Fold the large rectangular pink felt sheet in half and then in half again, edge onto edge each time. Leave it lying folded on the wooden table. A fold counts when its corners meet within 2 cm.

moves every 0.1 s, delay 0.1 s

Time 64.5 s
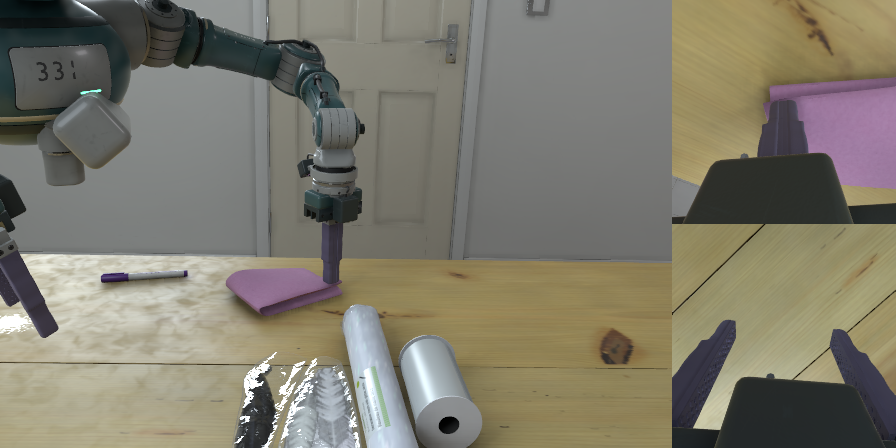C519 R425579405522595522570500429079e356522386 L501606488499600500421499439000e484530539

hold
L500501500
L500499500
L500488500e502492501
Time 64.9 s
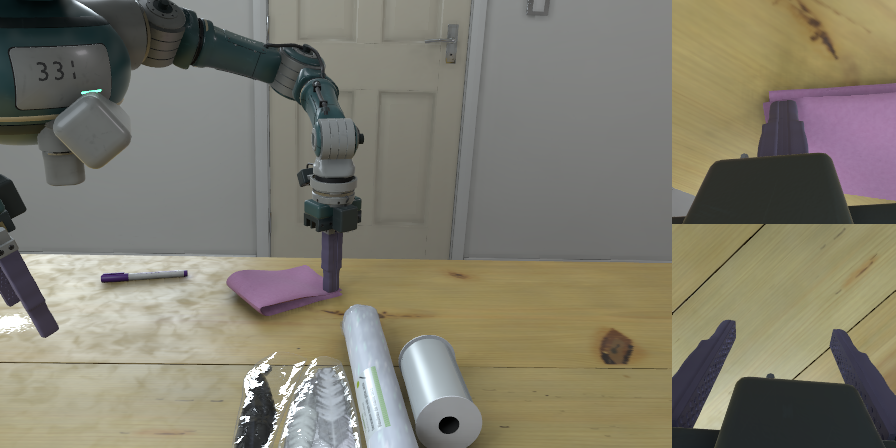C519 R425579405522595522570500429079e356522386 L501609488500600500421500439000e484531539

L500477500
L500471500
L500474500
L500483500
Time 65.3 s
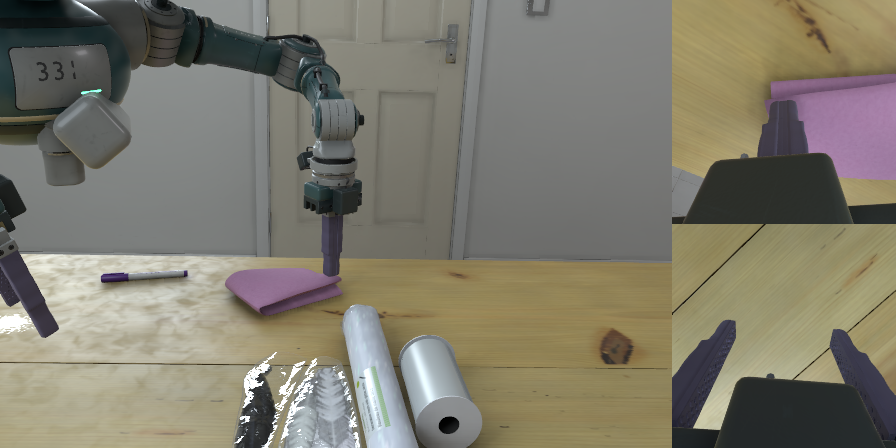C519 R425579405522595522570500429079e356522386 L501600488500600500421500439000e484528540

hold
hold
hold
L497505508
L495510516
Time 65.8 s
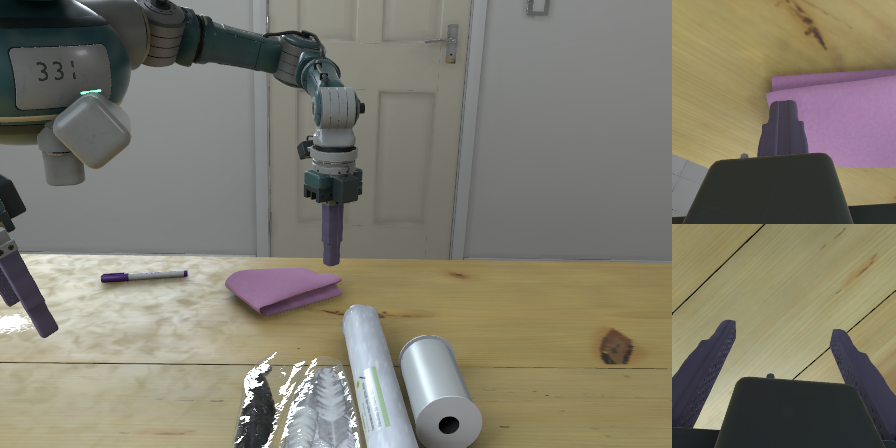C519 R425579405522595522570500429079e356522386 L501597488500600500421500439000e484527541

L495518516
L498524509
L500525502
L500520500
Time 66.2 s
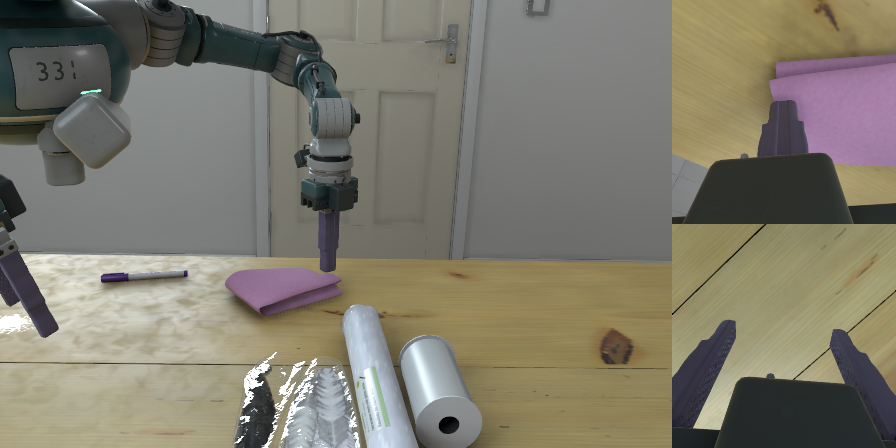C519 R425579405522595522570500429079e356522386 L499603493500600500421500439000e483527544

L500511500
L500505500
hold
hold
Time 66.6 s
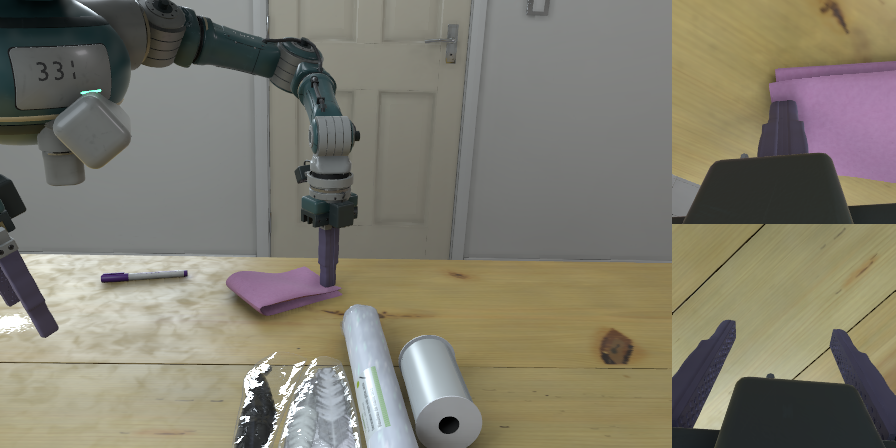C519 R425579405522595522570500429079e356522386 L500609493500600500421500439000e483529543

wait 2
L500502500
hold
L500500500
L499490501
L499478500
L500472500
L501474500
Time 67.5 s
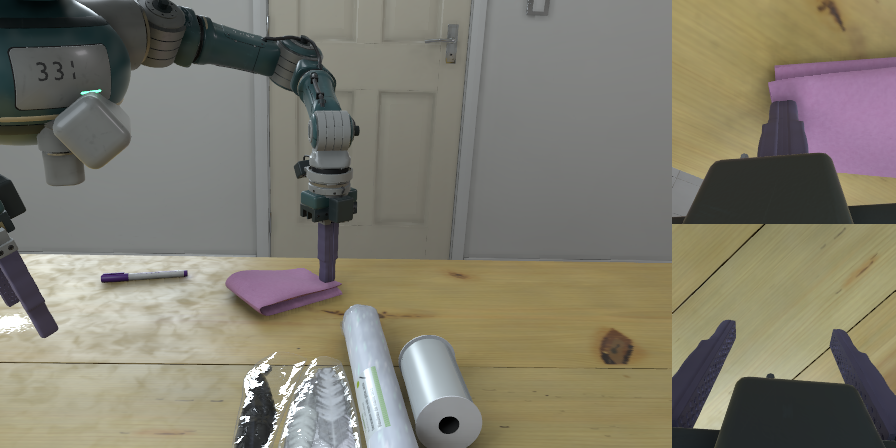C519 R425579405522595522570500429079e356522386 L499605493500600500421500439000e483528544

L500484500
L500493500
L500499500
hold
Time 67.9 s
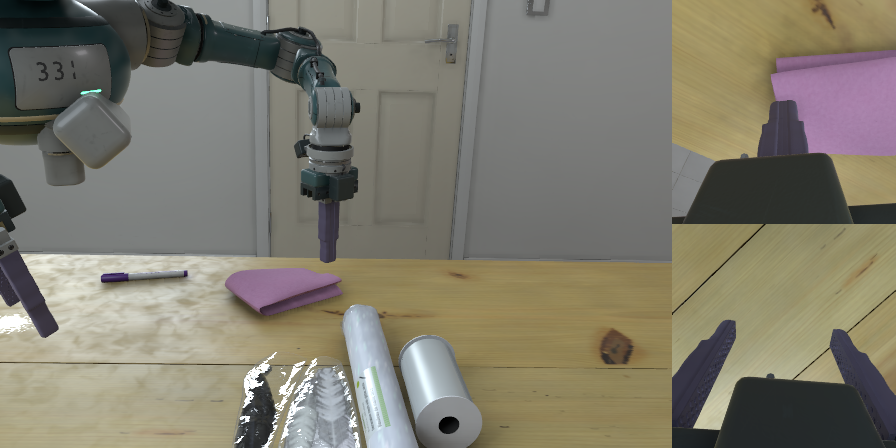C519 R425579405522595522570500429079e356522386 L499598493500600500421500439000e483525545

hold
L493505493500500500520
L487510485
L484513482
L487512485
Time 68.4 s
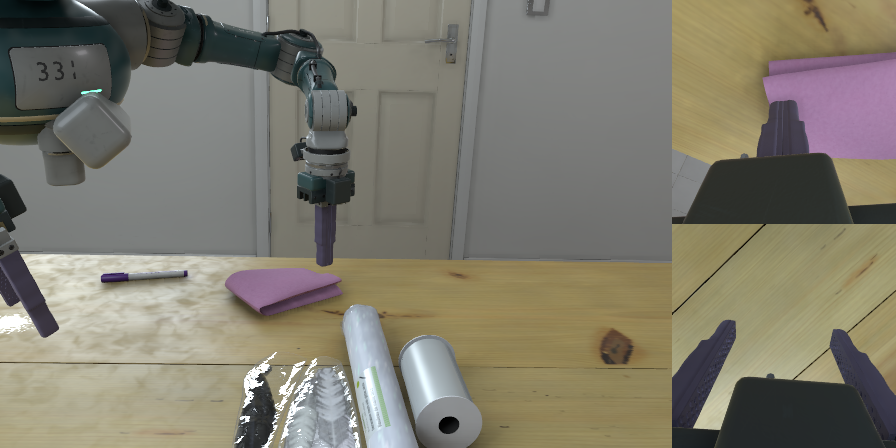C519 R425579405522595522570500429079e356522386 L497600491500600500421500439003e483527543

L493511490
L499511493
L504511494
L505511494
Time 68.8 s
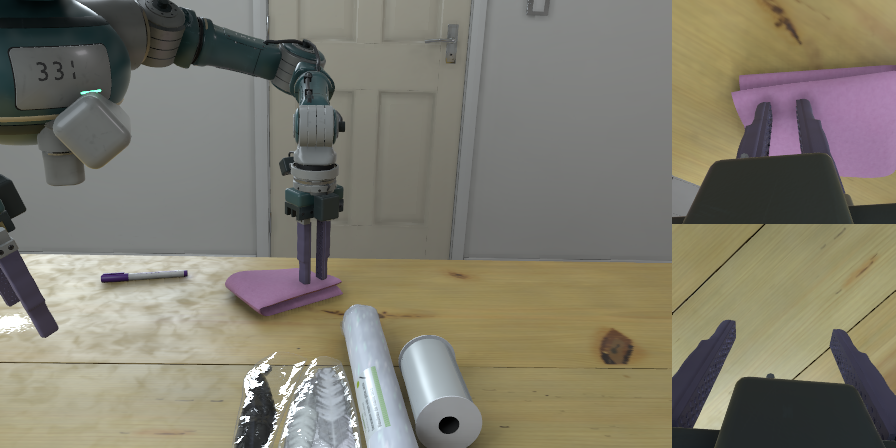C519 R425579405522595522570500429079e356522386 L494604486500600500421500439020e484530539

L504511495
L502510498
L501507499
hold
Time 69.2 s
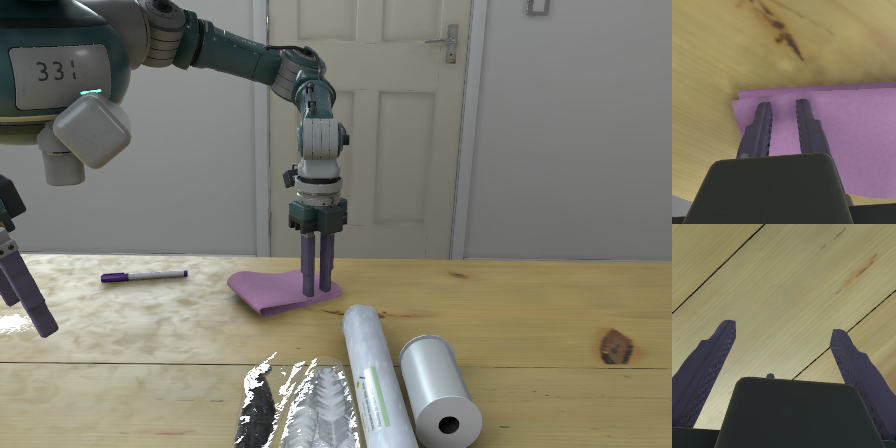C519 R425579405522595522570500429079e356522386 L495608484499600500421500439020e484532537

hold
L500500500
L500490500
L500478500
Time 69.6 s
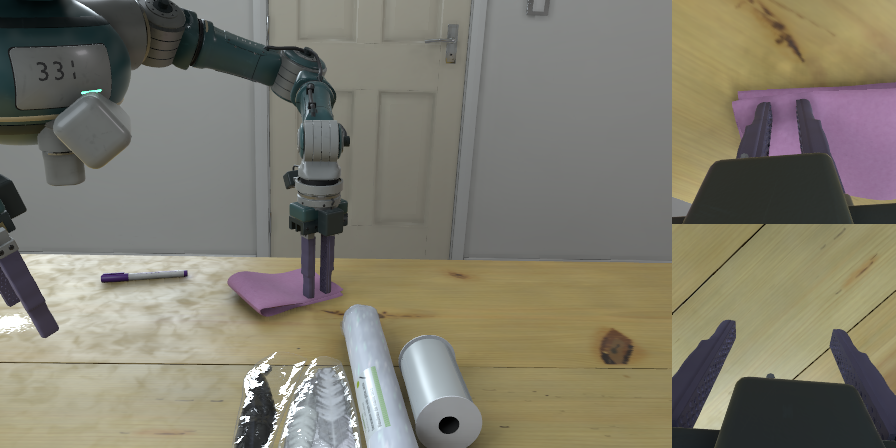C519 R425579405522595522570500429079e356522386 L496608484499600500421500439020e484532536

L500471500
L500474500
L500484500
hold
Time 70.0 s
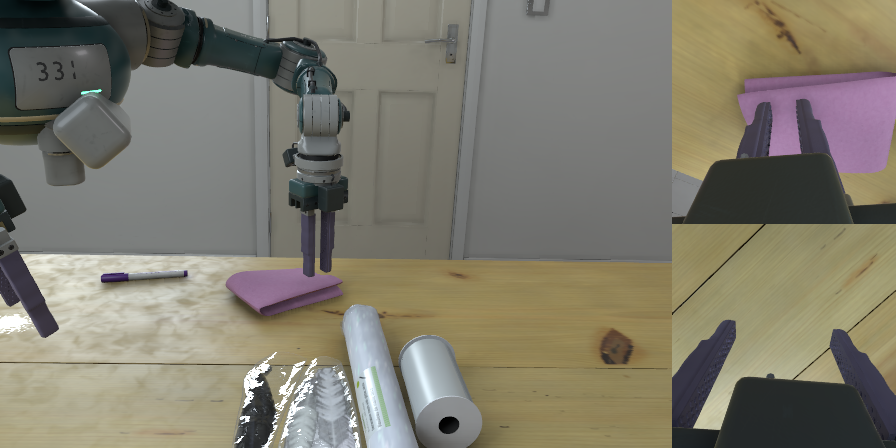C519 R425579405522595522570500429079e356522386 L495599484500600500421500439020e485529538

hold
hold
L486499498500500500494
L471498496
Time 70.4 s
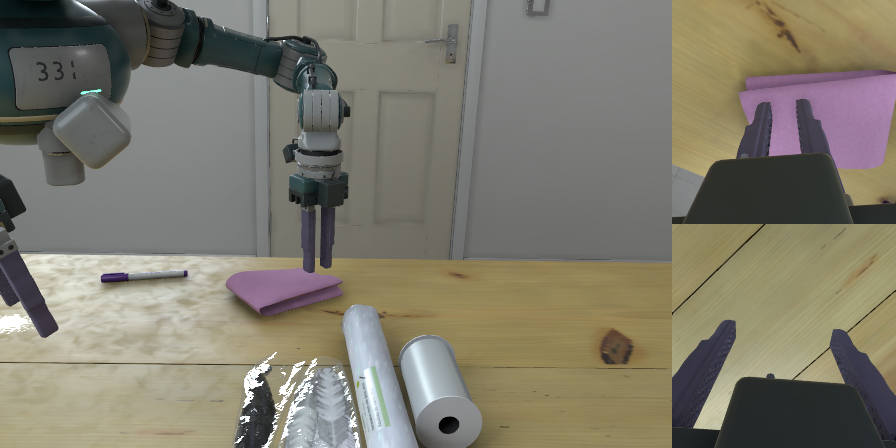C519 R425579405522595522570500429079e356522386 L495598484500600500421500439020e485529538

L456498495e501499497
L449498494e501503494
L445498494e502506489
L448501494500500501495e501513485
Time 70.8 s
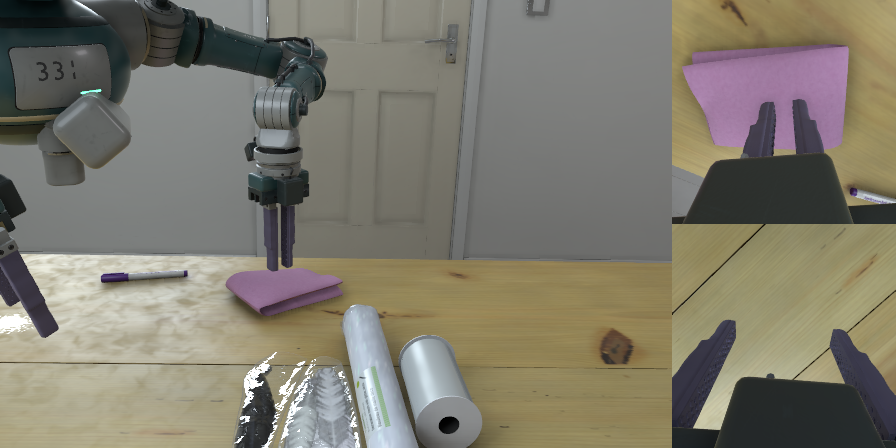C519 R425578405522595522570500429079e356522386 L479597482501600500421500439014e485529538

L465514496
L484527498500500501497
L496531500
L500527500
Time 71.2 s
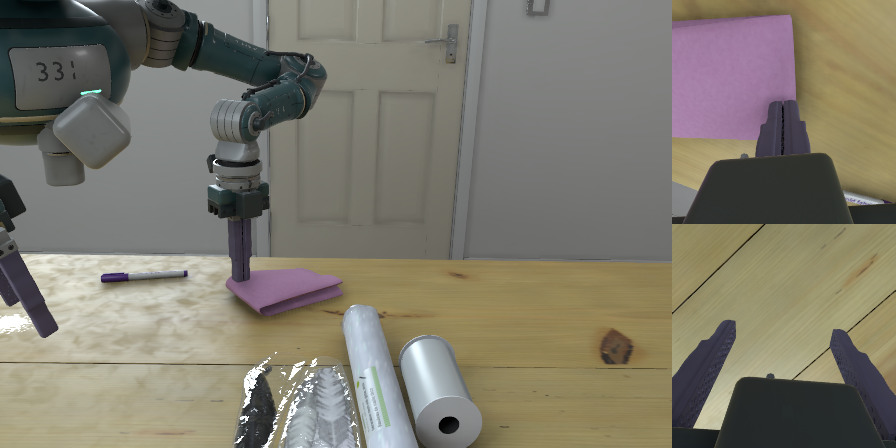C519 R425579405522595522570500429079e356522386 L467603481500600500421500439000e485534533

L500516500
L500505500
L500495501
L500487501
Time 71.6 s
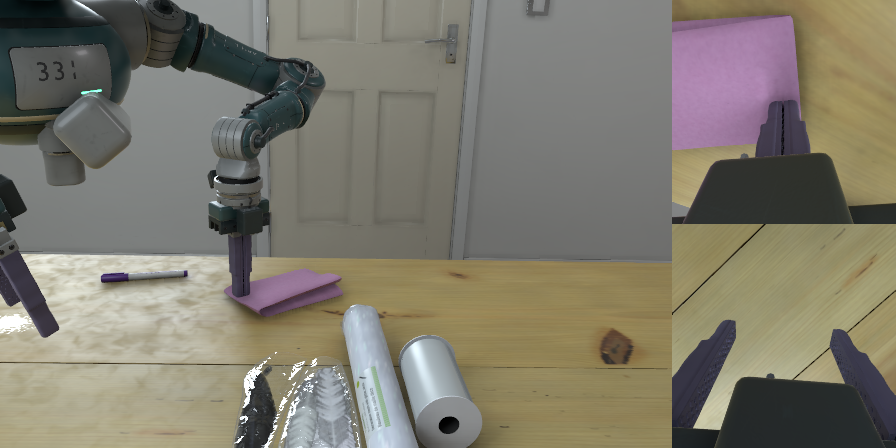C519 R425579405522595522570500429079e356522386 L467608481500600500421500439000e484537533

L500479500
L500476500
L501478500
L501482500
